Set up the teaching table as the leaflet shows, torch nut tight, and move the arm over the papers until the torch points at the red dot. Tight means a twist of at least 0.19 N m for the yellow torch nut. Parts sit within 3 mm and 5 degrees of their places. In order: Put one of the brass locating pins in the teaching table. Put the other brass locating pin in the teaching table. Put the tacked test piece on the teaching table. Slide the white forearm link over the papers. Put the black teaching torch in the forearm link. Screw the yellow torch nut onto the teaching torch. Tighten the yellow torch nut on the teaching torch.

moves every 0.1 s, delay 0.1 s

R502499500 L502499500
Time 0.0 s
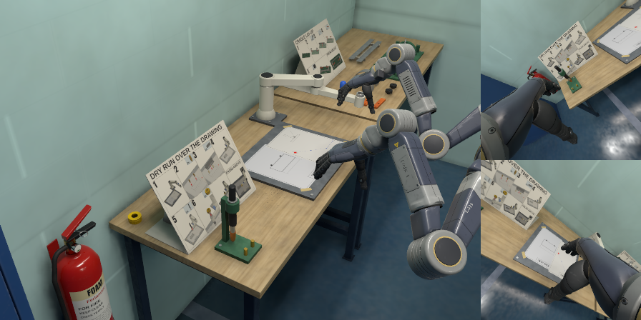C535 R597709622500600500416500554096t515488623i521606624m504606625r487607622l472604602e644710561 L565701508500600500584500446096t515512623i521394624m504394625r487393622l472396602e599694429

B502498500
B507492500
B514485501
R501502505 B521478501
B528471501
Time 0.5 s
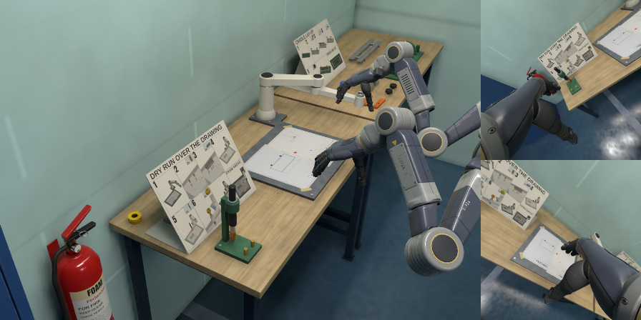C535 R596708627500600501416500554096t515488623i521606624m504606625r487607622l472604602e643710565 L564701512500600501584500446096t515512623i521394624m504394625r487393622l472396602e598694434

B534464501
B538459502
B541456502
B544453502
L502499499 B546451502
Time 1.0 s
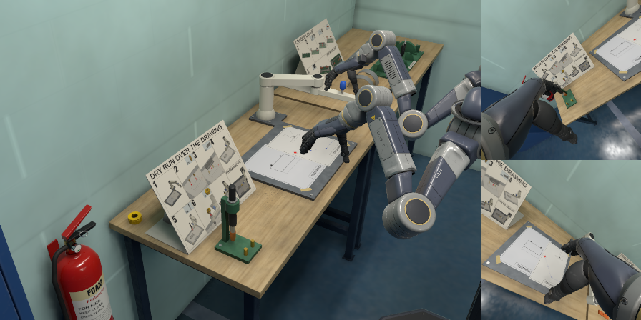C535 R590709656500600500416500554096t515488623i521606624m504606625r487607622l472604602e638710592 L558701541500600500584500446096t515512623i521394624m504394625r487393622l472396602e594694460

B546451503
B545452502
B544453502
B541456502
B537461502
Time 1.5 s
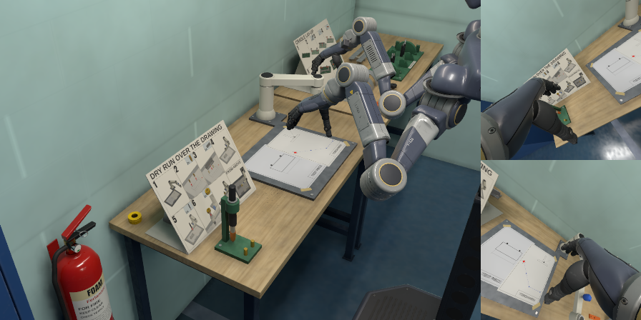C535 R582709691500600500415500553096t515488623i521606624m504606625r487607622l472604602e630710626 L551701576500600500585500447096t515512623i521394624m504394625r487393622l472396602e588694495

B532466501
B526472501
B519479501
B513486501
hold
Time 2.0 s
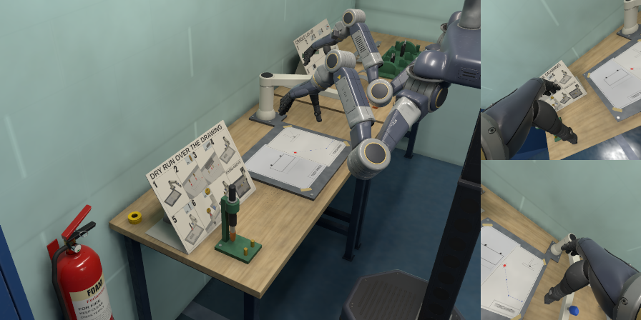C535 R578709712500600500415500553096t515488623i521606624m504606625r487607622l472604602e626710649 L547701597500600500585499448096t515512623i521394624m504394625r487393622l472396602e584694517

hold
hold
hold
hold
hold
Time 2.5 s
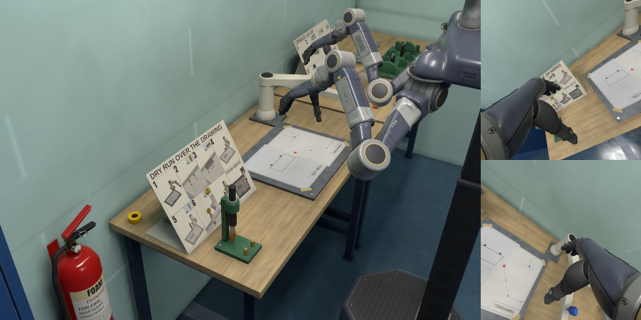C535 R578708711500600500415500552096t515488623i521606624m504606625r487607622l472604602e625710651 L547701596500600500585500448096t515512623i521394624m504394625r487393622l472396602e584694519

hold
hold
hold
hold
hold
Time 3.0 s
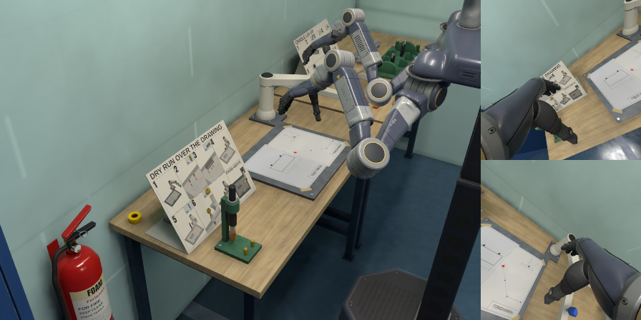C535 R577709712500600500415500552096t515488623i521606624m504606625r487607622l472604602e625710651 L547701597500600500585500448096t515512623i521394624m504394625r487393622l472396602e583694519

hold
Li501500500r500516501l500505502
Li502500500m501500500r500543492l502529507
Li502500500m502500500r502562465l506558491
Lr503549448l507559463
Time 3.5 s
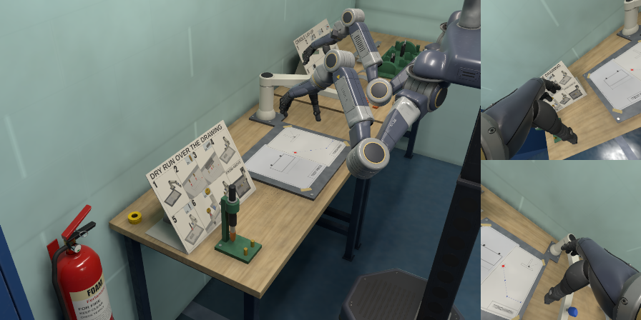C535 R577709712500600500415500552096t515488623i521606624m504606625r487607622l472604602e625710651 L547701597500600500585500448096t515512623i522395624m505394625r487424619l473414608e583694519

Ll505534455
Li501500500r501504479l501507468
Ll500499489
Lt500498501i500504501m500502500r500499495l500500494
L499503498500498500500t500489501i500514501m500511500
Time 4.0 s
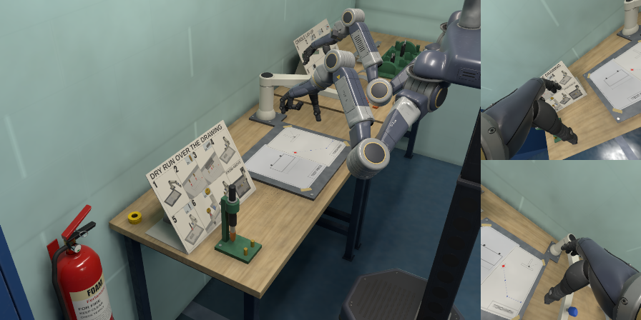C535 R577709712500600500415500552096t515488623i521606624m504606625r487607622l472604602e625710651 L547701597500600500585500448096t515512623i524395624m506394625r490460569l479461563e583694519

L496509495500494500500t500489501i500515501m500512500
L492516489500489500500t500487501i500511500m500512500
L489522483500485500500t500488500i500511500m500512500
L487526480499483500500t500487500i500511500m500512500
L486528479499481501500t500488500i500511500m500512500
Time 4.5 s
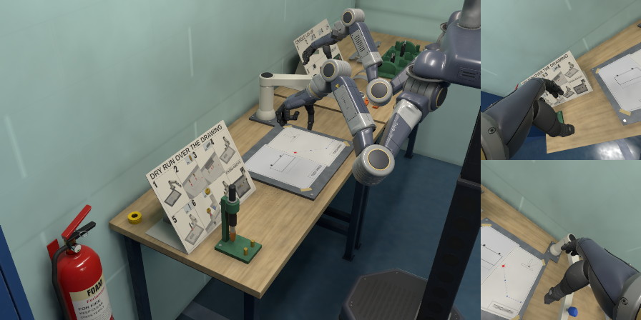C535 R577709712500600500415500552096t515488623i521606624m504606625r487607622l472604602e625710651 L542710591501600500593499464066t515495625i524415626m506411625r490460566l478461559e587698518

L486528478500481501500t500489500i500512500m500512500e516514497
L486528478500481501500t500490500i500512500m500512500
L486528478499481501500t500491500i500508500m500512500
L486529479499481500500t500491500i500506500m500505500
L485528479500481500500t500497500m500505500
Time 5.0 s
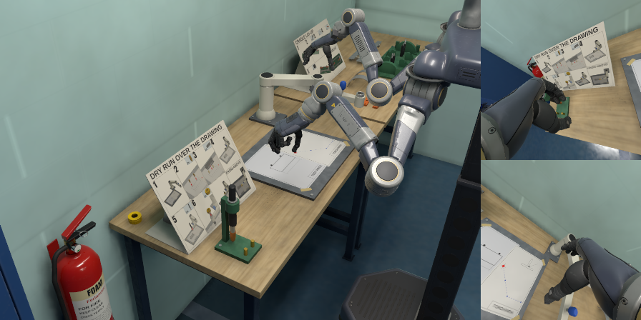C535 R577709712500600500415500552096t515488623i521606624m504606625r487607622l472604602e625710651 L533726579500600500600500499033t515479625i524431626m506430625r490460566l478461559e596707517

L485528479500482501500t500496500e507511504
L486528478500482501500t500498499i500502499e506509504
L486528478500481500500t500492498i500504499m500504499r500500499l501499499
L485528478499481500500t500498500i500500499m500501500r500500501l501500500
L485528479499481500500i500499500r500500501
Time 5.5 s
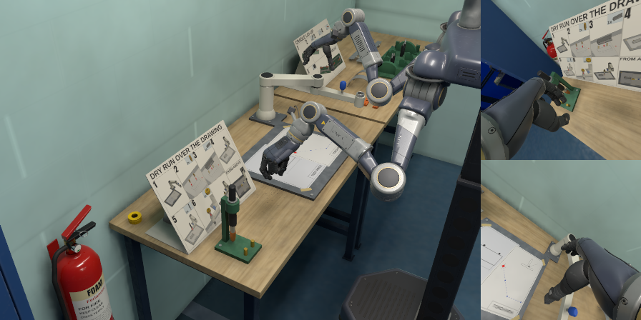C535 R577709712500600500415500552096t515488623i521606624m504606625r487607622l472604602e625710651 L524742567501600500594499534021t515471623i524436625m506435625r490460565l479461559e600714519

L486528479500481501500r500500501l500500501
L486528479500481501500e496507509
L486528478499481501500e493504509
L485528478499482500500
L485530479500482500500
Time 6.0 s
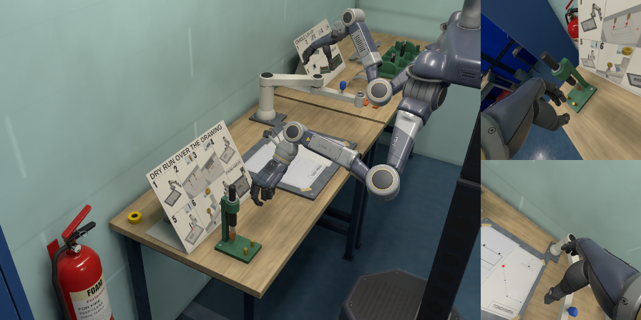C535 R577709712500600500415500552096t515488623i521606624m504606625r487607622l472604602e625710651 L515758555501600500576500565023t515473624i524434625m506434625r490460566l479461560e599718525

L486533479500481501500
L488539481500483501500e489504515
L490544485500487501500e489503515
L494542491499492501500e492505514
L499536497e496506512
